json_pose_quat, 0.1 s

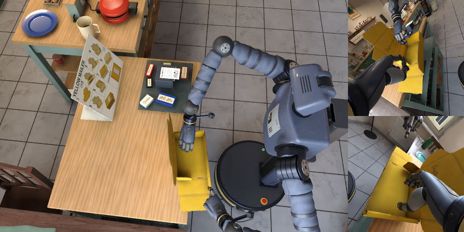R 483 63 955, 2 1 -100, 0 100 1, 59, tips 15 10 124, 21 84 125, 4 84 125, -13 84 122, -27 87 109. L 349 351 977, 14 -20 -97, -56 79 -25, 0, tips 32 -78 94, 29 -110 122, 5 -40 64, -10 -37 59, -22 -37 55. Base. Camera 472 550 2304, 8 -42 -90, -99 -13 -3
{"right": {"position": [0.483, 0.063, 0.955], "rotation": [0.010, -0.001, 1.000, 0.003], "gripper": 0.059, "thumb": [0.015, 0.010, 0.124], "index": [0.021, 0.084, 0.125], "middle": [0.004, 0.084, 0.125], "ring": [-0.013, 0.084, 0.122], "little": [-0.027, 0.087, 0.109]}, "left": {"position": [0.349, 0.351, 0.977], "rotation": [0.038, -0.299, 0.946, -0.118], "gripper": 0.000, "thumb": [0.032, -0.078, 0.094], "index": [0.029, -0.110, 0.122], "middle": [0.005, -0.040, 0.064], "ring": [-0.010, -0.037, 0.059], "little": [-0.022, -0.037, 0.055]}, "base": [0.000, 0.000, 0.000]}

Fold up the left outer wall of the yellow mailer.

{"right": {"position": [0.482, 0.067, 0.918], "rotation": [0.000, 0.001, 1.000, 0.006], "gripper": 0.074, "thumb": [0.015, 0.003, 0.124], "index": [0.021, 0.091, 0.125], "middle": [0.004, 0.091, 0.125], "ring": [-0.013, 0.092, 0.122], "little": [-0.027, 0.091, 0.108]}, "left": {"position": [0.348, 0.350, 0.977], "thumb": [0.033, -0.078, 0.094], "ring": [-0.010, -0.038, 0.059]}}
